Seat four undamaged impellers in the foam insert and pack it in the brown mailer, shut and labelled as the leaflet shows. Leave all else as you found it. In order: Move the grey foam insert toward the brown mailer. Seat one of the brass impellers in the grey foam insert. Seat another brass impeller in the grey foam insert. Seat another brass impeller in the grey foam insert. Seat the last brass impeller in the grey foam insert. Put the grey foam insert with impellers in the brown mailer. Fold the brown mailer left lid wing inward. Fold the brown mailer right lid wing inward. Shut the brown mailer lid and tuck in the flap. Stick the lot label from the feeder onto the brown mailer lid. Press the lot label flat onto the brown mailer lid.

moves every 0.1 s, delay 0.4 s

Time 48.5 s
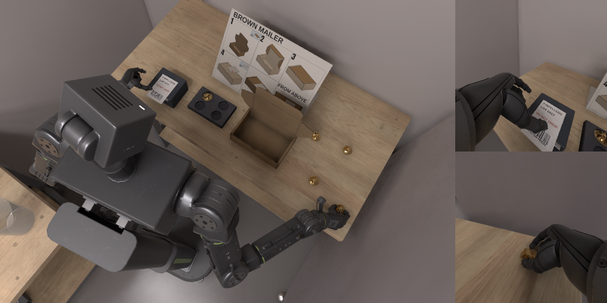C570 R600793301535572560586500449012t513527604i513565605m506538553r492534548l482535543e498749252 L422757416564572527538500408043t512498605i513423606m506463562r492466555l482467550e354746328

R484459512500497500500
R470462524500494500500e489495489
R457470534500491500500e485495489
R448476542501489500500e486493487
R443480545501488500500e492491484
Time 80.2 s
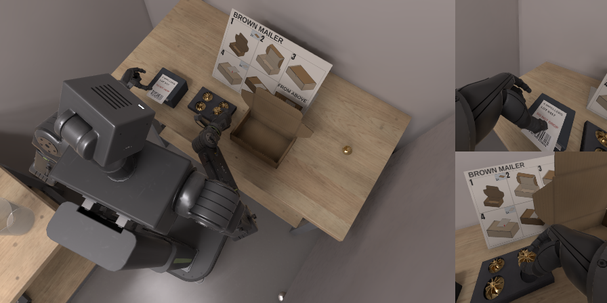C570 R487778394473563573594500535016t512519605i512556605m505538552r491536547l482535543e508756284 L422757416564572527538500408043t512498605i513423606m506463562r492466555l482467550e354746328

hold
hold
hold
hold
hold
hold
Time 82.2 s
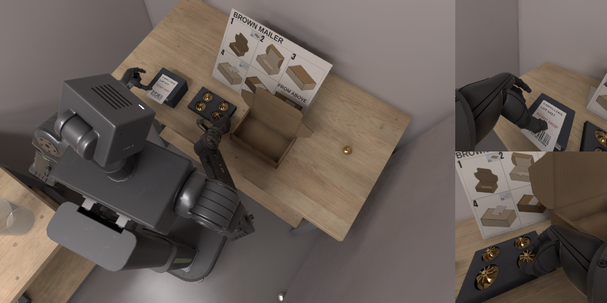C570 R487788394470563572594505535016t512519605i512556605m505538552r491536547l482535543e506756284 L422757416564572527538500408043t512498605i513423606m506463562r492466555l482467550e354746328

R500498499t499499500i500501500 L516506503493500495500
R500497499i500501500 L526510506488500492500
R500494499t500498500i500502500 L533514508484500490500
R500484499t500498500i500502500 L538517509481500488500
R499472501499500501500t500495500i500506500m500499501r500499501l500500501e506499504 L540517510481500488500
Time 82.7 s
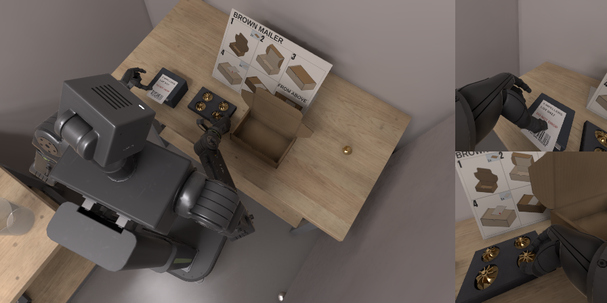C570 R487788394470563572594505535016t513519605i513557606m505538552r491536547l482535543e506756284 L422757416564572526538499408043t512498605i513423606m506463562r492466555l482467550e354746328

R495460507497500506500t501490500i500511500m500499505r500500503e505499514 L541518509480499488500
R489453514495500511500t501486500i500515500r500498505l500499503e501500525 L540517509481499488500
R484456522493500517500i500512500m500500505r500499503l501498505e493500535 L536516508483500489500
R479464527492500520500m500500505r500498503e487499542 L530513507486500491500
R476476531491500522500r500499503l500500503 L519508504491500494500
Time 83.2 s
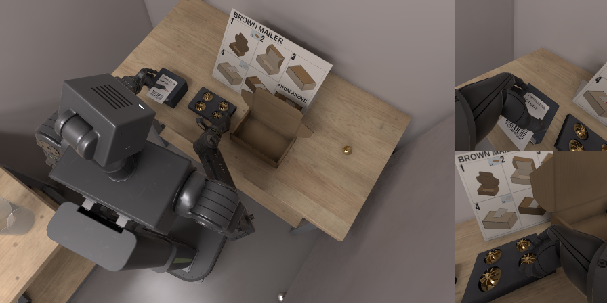C570 R487784394470563572594506535022t512516605i512561606m505538553r491536547l481535543e506756284 L435763419574566512537476410043t512498605i513423605m506463562r492466555l482467550e364751337

R475487531490500523500m500500503l500500501
R478495528491500521500r500500502l500500501
R482499522493500517500e493494530
R488500514496499511500l501500501e500495520
Re503496512
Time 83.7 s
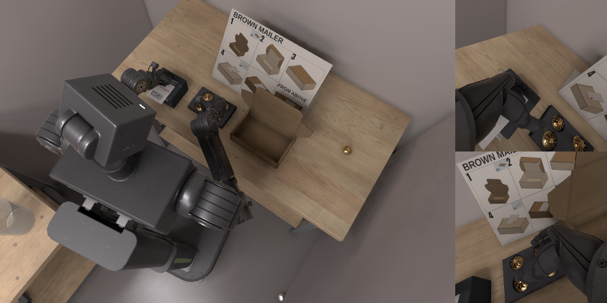C570 R481770402457561566590528533043t513502605i512577606m505537561r491533553l482533548e504756297 L449769422582557499532452419043t512498605i513423606m506463562r492466555l482467550e376754345

R498500502499500503500
hold
hold
R500500499500500500500
hold
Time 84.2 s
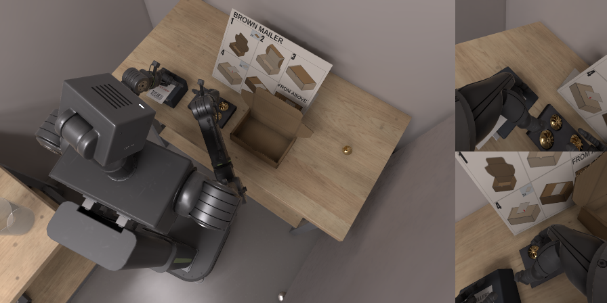C570 R474769411444556561582549529043t513502605i512577606m505537562r491533555l482533550e500754308 L450769422583556498532450419043t512498605i513423606m506463562r492466555l482467550e377754345

hold
hold
L500499498
R500499498
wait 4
R501494499e501495501 L500494498e499495502
R500486499e501486501 L500486498e499486502
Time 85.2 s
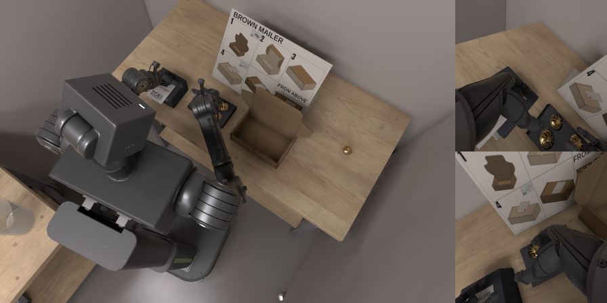C570 R474769411444556561581550529043t513502605i512577606m505537562r491533555l482533550e500754308 L450769422583556498532450419043t512498605i513423606m506463562r492466555l482467550e376754345

R500476499e501478501 L500476499e500478502
R500469499e500473502 L501469499e501473503
R500466499e500471502 L500466499e501472503
R500467499e500471502 L501467499e501472502
R500471499e500471500 L500471499e501472501
R500479499e500474499 L500479499e500474499
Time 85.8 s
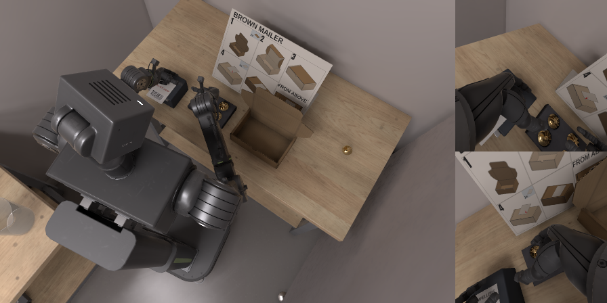C570 R474764411444556561581550529043t513502605i512577606m505537562r491533555l482533550e500751308 L450765422583556498532450419043t512498605i513423606m506463562r492466555l482467550e376751345

hold
L500495498
hold
hold
hold
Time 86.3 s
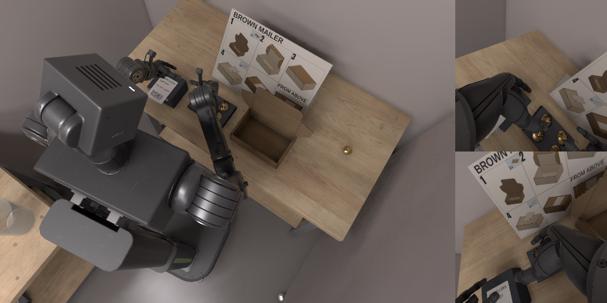C570 R474753411444556561581550529043t513502605i512577606m505537562r491533555l482533550e500740308 L450753422583556498532450419043t512498605i513423606m506463562r492466555l482467550e376740346

B496500491
B488499474
B480499457
B476498449
B477498452
B483499465
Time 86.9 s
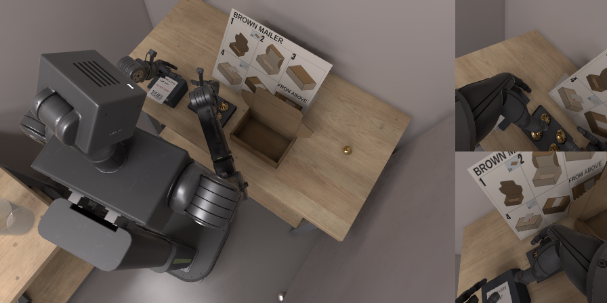C570 R475753410445556562582550527043t513502605i512577606m505537562r491533555l482533550e500738307 L452753421583556496530450419043t512498605i513423606m506463562r492466555l482467550e376738345

R501501502 B492500483
hold
hold
hold
hold
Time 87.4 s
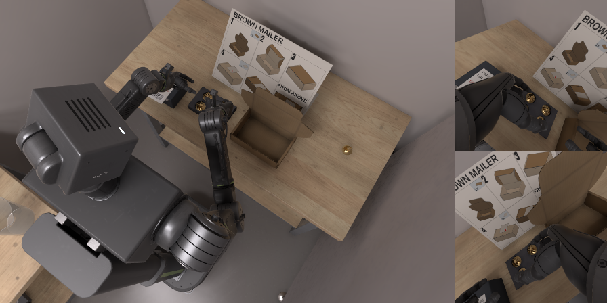C570 R488752391455555570585550515043t513502605i512577606m505537562r491533555l482533550e497738287 L467752405581556484518451415043t512498605i513423606m506463562r492466555l482467550e381738344

hold
hold
hold
hold
hold
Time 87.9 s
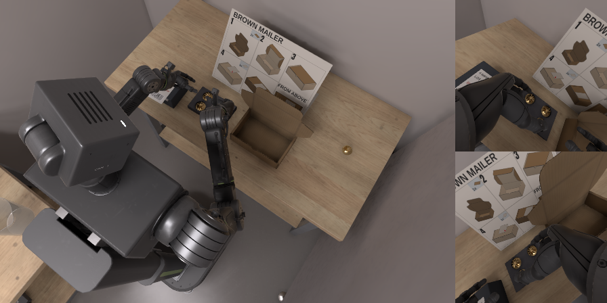C570 R489753393455556570585550515043t513502605i512577606m505537562r491533555l482533550e497738286 L467753407581556484518450415043t512498605i513423606m506463562r492466555l482467550e381738344

hold
hold
hold
Lt513493501i500493498m499500505r499500501
Lt537473496i503482495m498491527r500502512l500502504
